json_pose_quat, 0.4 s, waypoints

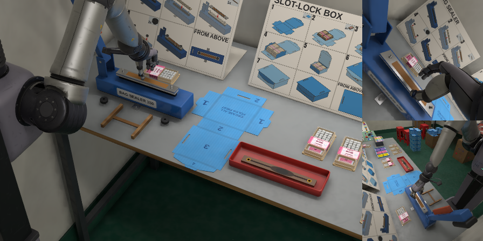R 540 -82 115, 1 -1 -100, 100 10 1, 38, tips 13 14 104, 20 65 105, 6 65 105, -8 34 56. Camera -685 -938 1239, 64 39 -67, 49 -87 -3
{"arm": {"position": [0.540, -0.082, 0.115], "rotation": [0.005, 0.672, 0.740, -0.001], "gripper": 0.038, "thumb": [0.013, 0.014, 0.104], "index": [0.020, 0.065, 0.105], "middle": [0.006, 0.065, 0.105], "ring": [-0.008, 0.034, 0.056]}}

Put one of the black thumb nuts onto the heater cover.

{"arm": {"position": [0.527, -0.101, 0.126], "rotation": [0.003, 0.562, 0.827, -0.003], "thumb": [0.013, 0.013, 0.104]}}
